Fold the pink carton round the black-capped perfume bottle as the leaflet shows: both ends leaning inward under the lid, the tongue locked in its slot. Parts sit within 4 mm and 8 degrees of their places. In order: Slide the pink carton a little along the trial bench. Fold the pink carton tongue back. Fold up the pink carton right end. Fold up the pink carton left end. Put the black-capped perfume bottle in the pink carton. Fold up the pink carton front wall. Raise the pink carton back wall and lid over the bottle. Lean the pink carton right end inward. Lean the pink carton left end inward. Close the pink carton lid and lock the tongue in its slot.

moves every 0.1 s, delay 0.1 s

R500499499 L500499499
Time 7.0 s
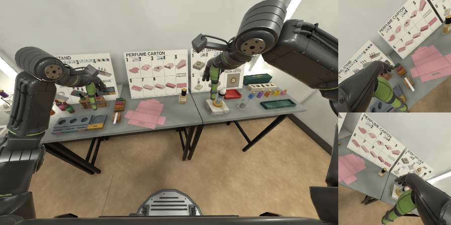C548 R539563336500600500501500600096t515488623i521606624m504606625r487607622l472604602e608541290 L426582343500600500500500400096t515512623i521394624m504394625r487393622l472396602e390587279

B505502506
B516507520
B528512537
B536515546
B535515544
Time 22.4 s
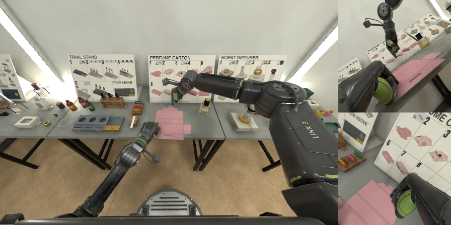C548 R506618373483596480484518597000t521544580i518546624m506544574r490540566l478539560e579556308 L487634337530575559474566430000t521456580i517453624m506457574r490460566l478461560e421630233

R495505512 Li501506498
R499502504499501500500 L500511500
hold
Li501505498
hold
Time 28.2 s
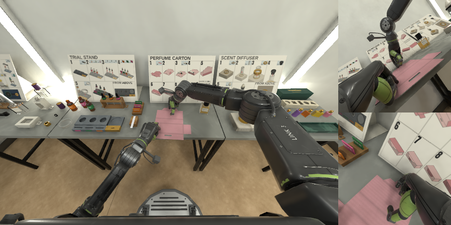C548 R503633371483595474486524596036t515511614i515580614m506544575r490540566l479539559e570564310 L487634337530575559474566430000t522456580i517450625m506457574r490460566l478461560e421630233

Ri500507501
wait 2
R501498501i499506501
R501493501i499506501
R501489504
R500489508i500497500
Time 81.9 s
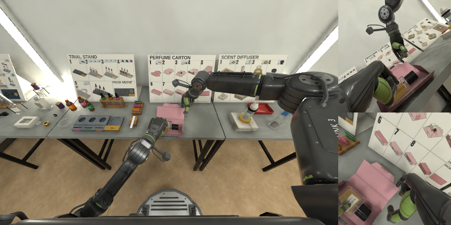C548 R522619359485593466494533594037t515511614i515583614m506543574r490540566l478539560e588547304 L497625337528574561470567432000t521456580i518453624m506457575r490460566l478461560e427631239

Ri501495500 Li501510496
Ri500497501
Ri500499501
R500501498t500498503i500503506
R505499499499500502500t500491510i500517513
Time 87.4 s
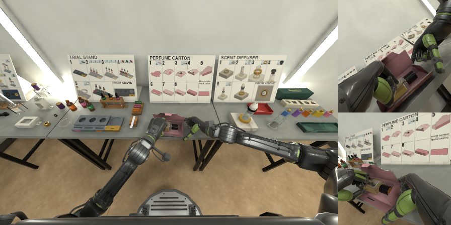C548 R520629334424565503499494600073t515488623i515607623m506543574r490540566l478539560e619583268 L497626338527574561470567432000t521456580i517452624m506457575r490460566l478461560e426631239

R492502496501510504500 Li503513495
Ri500496501 Li503514494
R495501498 Li503513494
R496501499499500500500 Li502511494
Li502511495
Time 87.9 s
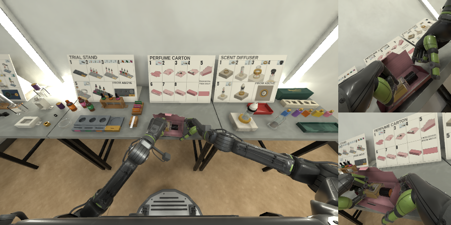C548 R518629334422561514512492599073t515487623i515606623m506543574r490540566l478539560e616594263 L497626338527574561470567432000t521456580i517454624m506457575r490460566l478461560e426631239

Ri501496501 Li503513494
Rt500507502 Li499511495
R495502499499500500500t500513503i500492502m500500499r500500499l501500499 Li501512494
R494502500498501500500t500518504i500487504m500500497r500500497l501500497
R495502501t499517503i500484504 Li500513494
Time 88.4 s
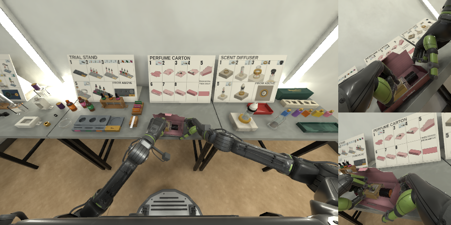C548 R518629335422561515514493599066t516493624i515604624m506544574r490540566l479539559e616594263 L497626338528574561470567432000t521456580i518453624m506457575r490460566l478461560e426631239

R495502502498499500500t499511502i501485504m500500497r500500497l501500497 Li503512495
R495503502498499500500t497505501i501486503m500500497r500500497l501500498
R496503502498499500500m500500497r500500497l500500498
R496503502497499500500t498503500i501492501m500500497r500500497l500500498
R496503502m500500497r500500497l500500498
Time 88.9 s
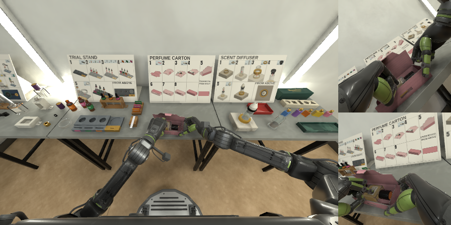C548 R518628336422561514514496599051t515503627i515594627m506544569r490540561l479539555e616593265 L497626338528574561470567432000t521456580i517454624m506457575r490460566l478461560e426631239

R496503501498499500500t500504500m501500497l500501498
R497503500498500500500m501500497r500501498l500501498
R497503499497500500500m500500497 Li502511495
R497503499t501506500i500496501m500501498l500501499
Rr499501499
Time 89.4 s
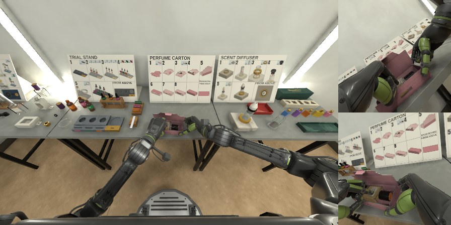C548 R518628337422561512514499599048t514504626i516591628m507544564r491541558l479540552e615592266 L497626338527574561470567432000t521456580i519453624m506457575r490460566l478461560e426631240

Ri499495501m500501499l500501499
Rr500501499l500501499
Rt502505500i500493501r500501499 Li499512494
Ri500494501r500502499
L499508500498501502500i501513494
L498505500498502502500i502512494
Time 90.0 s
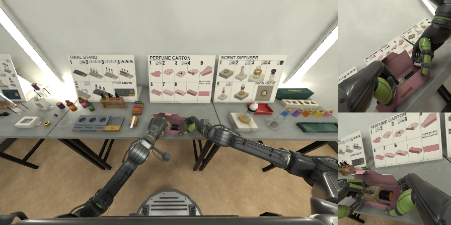C548 R518629337422561511514499599047t515506626i516591628m507545563r490542556l478542551e616592267 L497626338528574561470567432000t521456580i518454624m506457575r490460566l478461560e426631239

R498503500 L498501500498502501500
R499504499t502506500 L498499500
R499504499i499494500 L498496499
R499505499t501507500 L499495498
Rt501507500i499494500 L502494494503499497500i501503499
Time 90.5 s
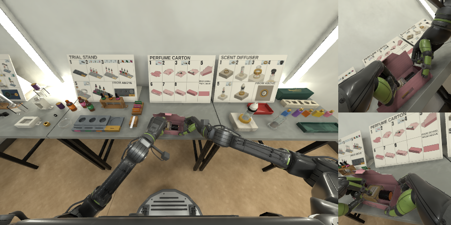C548 R517629337422561511513499599047t516506626i516590628m507545563r490543556l478542551e616592266 L497624337528575559467566432000t521456580i519462620m506457575r490460566l478461560e424630242

Rt500508500i499494500 L506494490507497494500i498493504
Rt500509499 L513495487508496493500i498491505
L520495486508497494500i499493503
Rt499509500i500493500 L527496488505498496500
Rt499510500i500491500 L532498491
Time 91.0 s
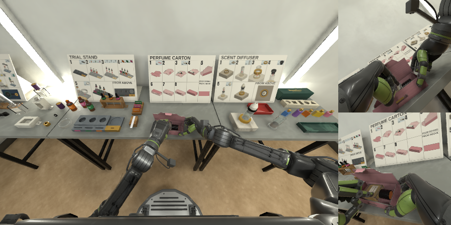C548 R517630337422561511513499599045t517507625i515588627m507545563r490543556l478542551e615593266 L503621332532566568477575438000t521456580i518455623m506457575r490460566l478461560e436633229

L534500495i500498501e533500496
Ri500491500 L534501498e525500504
Re501497502 L523507499i499498501e512500505
L510512499e500500502
Rt499511499 L497511500e492500501
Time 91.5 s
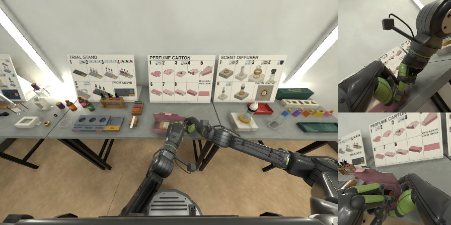C548 R517630336422561511513500599044t517507625i515588627m507545563r490543556l478542551e615592267 L520622329532564570478576439000t521456580i518453624m506457575r490460566l478461560e451633226

L488506502e487501501
L485503503e487501502
L488500503e489501502
L493499502i500498501e494500501
L496499501e497500500
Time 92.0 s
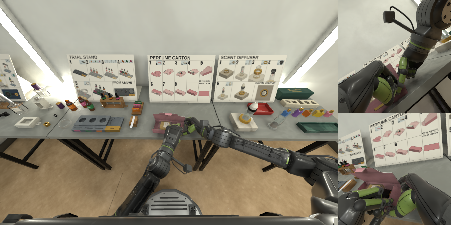C548 R517630336422561511513499599044t517508625i515588627m507545563r490543556l478542551e615592267 L516626330532564570478576439000t521456580i517454624m506457575r490460566l478461560e446633227

L498496500i500498501e498500501
L499492499e498500503
L489490498e488500504
Rt498511500 L476489499e474499504
L464492501i499500500e464497504
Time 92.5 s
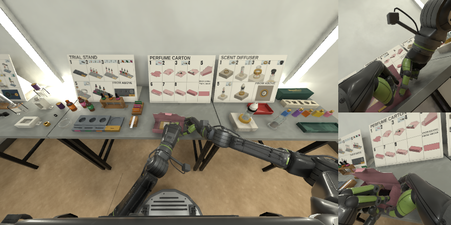C548 R517630336422561511513499599044t517508625i515588627m507545563r490543556l478542551e615592267 L513623330532564570478576439000t521456580i518452625m506457575r490460566l478461560e443634228

L457497504e462495499
L455500506e461493499
L455499508
L455499510
L456500509
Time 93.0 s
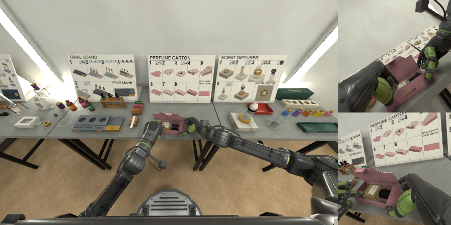C548 R517630336422561511513500599044t516508625i515588627m507545563r490543556l478542551e616592267 L491621333532564569478576439000t521456580i517452625m506457575r490460566l478461560e421630230

L469506507
L485512505
L500511502
Rt497511500i501491500 L511506499
L514502498
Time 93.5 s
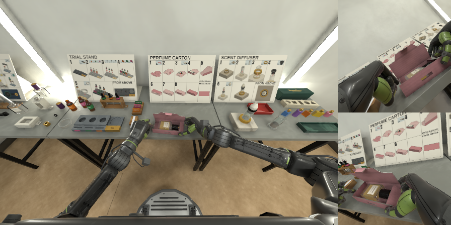C548 R517630336422561511513500599044t516508625i515588627m507545563r490543556l478542551e616592267 L478625336532564569478576439000t521456580i517452625m506457575r490460566l478461560e412626229

L512501498
L507500499
Rt497511499i500491500
L498497500
L495493501
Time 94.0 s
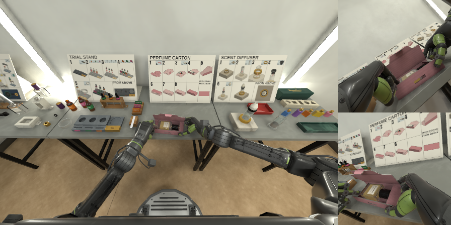C548 R517630336422561511513500599043t516508625i516587627m507545563r490543556l478542551e616592267 L483626335532564570478576439000t521456580i517452625m506457575r490460566l478461560e416628228

L491488504499505501500
L489485507498510503500
L485480510496514505500
L483477510495516505500
L486476511495517505500
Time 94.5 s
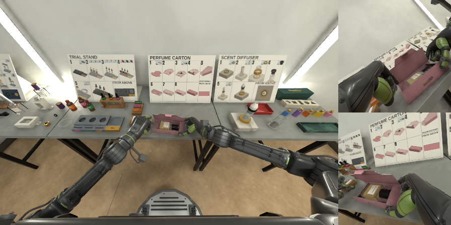C548 R517630336422561511513500599043t516508625i516587627m507545563r490543556l478542551e616592267 L478619338538568563467573441000t521456580i517452625m506457575r490460566l478461560e398617242

L491477511495516505500
L496479513495514506500e475442538
L501482514494512506500e488451535
L505484515494511507500e496455535
L509485516493511508500e502460535
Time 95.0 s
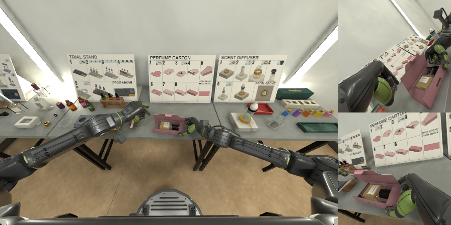C548 R517630336422561511513500599043t516508625i516587627m507545563r490543556l478542551e616592267 L475608344545578544444563446000t521456580i517452625m506457575r490460566l478461560e380586264

L514485516493512507500e510470535
L524489514493512507500e519481537
L534495512494512508500
L534500506496510507500
L528503501497507504500
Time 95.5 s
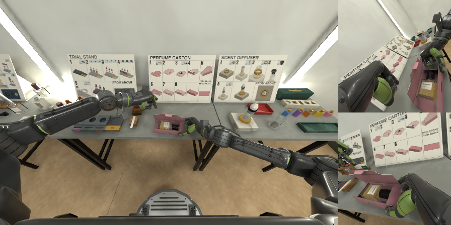C548 R517630336422561511513500599043t516508625i516587627m507545563r490543556l478542551e616592266 L485603351540588524424547454000t521456580i517452625m506457575r490460566l478461560e388572284

L516502498498503502500
L505500498
L501499499
hold
hold
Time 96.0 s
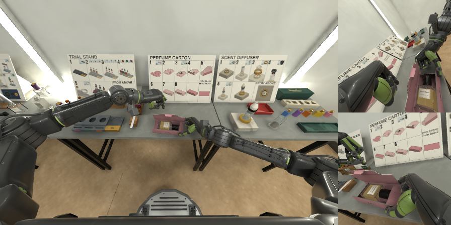C548 R517630336422561511513500599043t516508625i516587627m507545563r490543556l478542551e616592266 L493604351537591519420542458000t521456580i517452625m506457575r490460566l478461560e394572290

hold
L500497491504501501500
L502497481508501502500
L506500474509501503500
L509504472508501503500
L510508472508501502500
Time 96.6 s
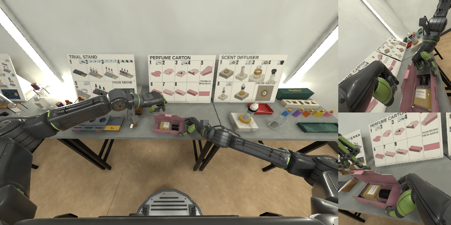C548 R517630336422561511513500599043t516508625i516587627m507545563r490543556l478542551e616592266 L494604345535590527418543463000t521456580i517452625m506457575r490460566l478461560e391572287

L509511473509500502500
L508514475509500502500
L508516477509501502500
L509518480508501502500
L510520483508500501500
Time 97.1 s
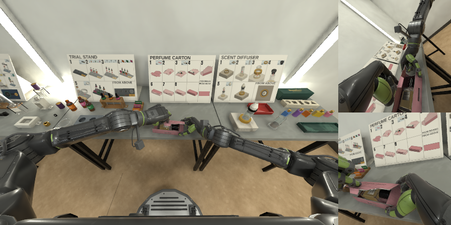C548 R517630336422561511513500599043t516508625i516587627m507545563r490543556l478542551e616592266 L499611331532585541416546471000t521456580i517452625m506457575r490460566l478461560e391584282

L509520487509500501500
L508519490509500501500
L507516493509501501500
L505514495508500501500
L503511496505500501500
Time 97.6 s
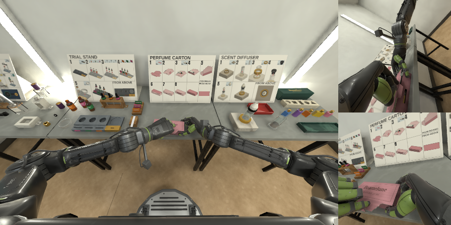C548 R517630336422561511513500599043t516508625i516587627m507545563r490543556l478542551e616592267 L503621325531578555415548479000t521456580i517452625m506457575r490460566l478461560e395599275

L501509497
L500507498
L500507499i500501500
L500508500
L500508501
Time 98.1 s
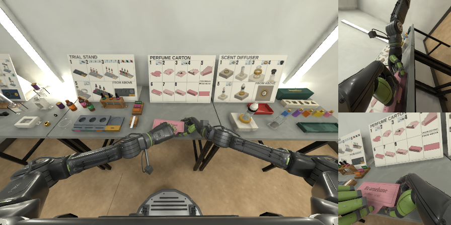C548 R517630336422561511514500599043t515508625i516587627m507545563r490543556l478542551e616592267 L504625324530575558414549482000t521456580i517451625m506457575r490460566l478461560e396603271

L499507503i500502499
L499507504i500502499
L499506504i501503499
L500504505i500499500
Rt498511499 L500503505i500499501
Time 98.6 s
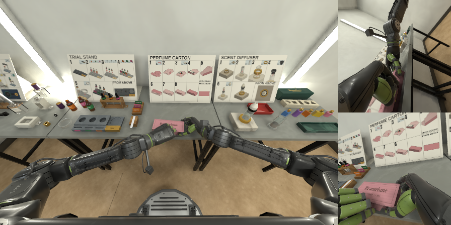C548 R517630336422561511514500599043t516508625i516587627m507545563r490543556l478542551e616592267 L504628325530576558414548482000t521456580i517453624m506457575r490460566l478461560e396604271

L501502505i500499501
L501501505i499498501
R500501499 L500500505i500499500
L500499504i499498500
R500501497 L499499505i499498501
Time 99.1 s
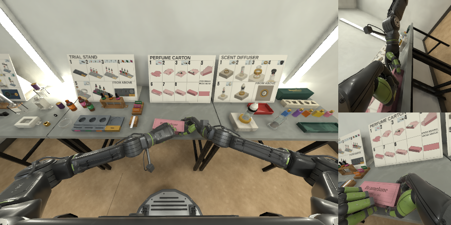C548 R517630337422561511514499599042t516510624i515589626m507545563r490543556l478542551e616592267 L505630327530576558414548481000t521456580i518455624m506457575r490460566l478461560e397604272

R499501497t498508499i500488500 L499499505i499496502
R499501497t499506499
R499501497i501486500
hold
Ri501487500 Li499495502
Rt498506500
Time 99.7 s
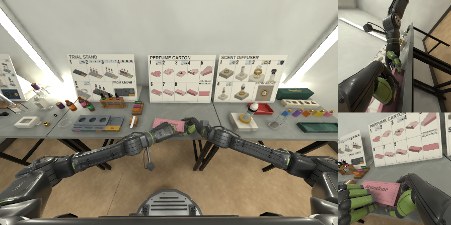C548 R518630336422561512514499599042t516511624i516590626m507545563r490543556l478542551e616592266 L505630328530576558414548481000t521456580i518456623m506457575r490460566l478461560e397604272

Ri500486500 Li499493502
L498499496i499494502
L496498490i498492502
L491493482i499494502
Rt499510497i501487500 L484488477i500501500
L481486478i501504499e479486486
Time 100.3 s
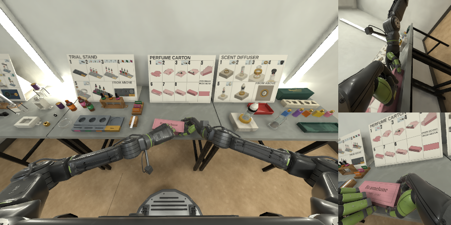C548 R517630336422561511514499599042t515510624i515589626m507545563r490543556l478542551e616592266 L503628324530576558414548481000t521456580i517448626m506457575r490460566l478461560e395604269

L483487484
L490492492
R500500499 L497497497
Rt500508498
hold
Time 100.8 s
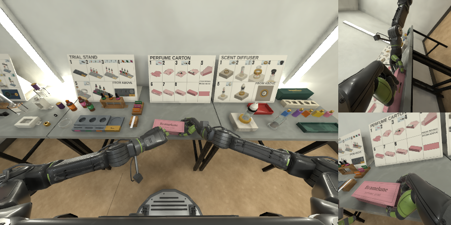C548 R517630336422561511514499599041t515511623i516589626m507545563r490543556l478542551e616592266 L496624317530576558414548481000t521456580i518452625m506457575r490460566l478461560e387599264

Rt502506499i500490500 L499499500
Rt499502500i500497500 L493496502499499499500
R500499500t500499501i500501500 L487492504497497499500
R500498500t500497501i500503500 L482489506496496500500
R500497499t500495501i500505500 L479487508496496500500
Rt500486502i500510500m500499505r500498504l500498504 L478488508496496499500
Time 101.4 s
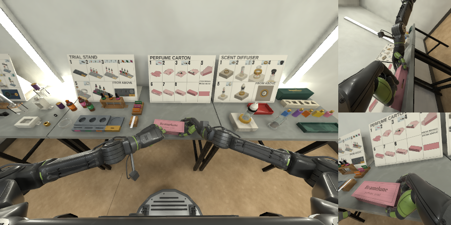C548 R517630335422562511514500599045t515509623i516592625m507545563r490543556l478542551e616592266 L491621319528578556415548476000t521456580i518452625m506457575r490460566l478461560e384594263

R501496499t499487501i499508500m500499506r500499503l500499503 L479488508496496499500
R510490498t499491500m500500506r500498506l501498505 L479488508496496500500
R520483497t500496499m500500506r500500504 L478489508495496500500
R527477495m500500505r500500504l500500502 L479489507495496499500
R529474492501498498500r500500502l500500502 L479489508496495499500
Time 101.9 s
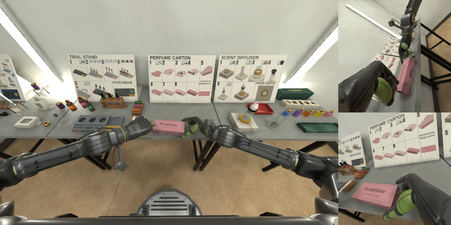C548 R522626335422562511514500599064t515494625i515601625m507544570r490541562l479539556e620588264 L478615324525582551418546466000t521456580i518452625m506457575r490460566l478461560e377582261

R526472490503496494500m500500502r500500502 L478488508496495500500
R522470490505494490500r500500502l500500502 L477488508496496500500
R521469490506494488500l500500502 L478488508496496500500
R520470490506494488500r500499501 L480488508496496499500
R516475491505494490500r500499501 L484490506496497499500
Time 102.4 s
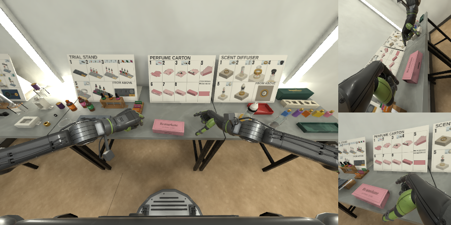C548 R536611330430571510506492599065t515493624i515601625m506544574r490541565l478539559e629570255 L466609328522586547422544455000t521456580i518452625m506457575r490460566l478461560e372572257

R511481493503496493500 L489493504497498500500
R505489496502498496500l501500500 L494496502
R501496499 L498499500500499500500
hold
hold
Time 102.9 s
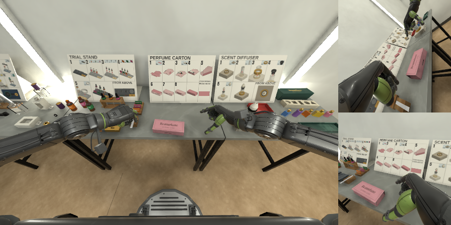C548 R542603327439578510498486599065t515493624i515601625m506544574r490540566l479539559e632563251 L461606330521588544424542451000t521456580i518452625m506457575r490460566l478461560e370568255

hold
hold
hold
hold
L500499500
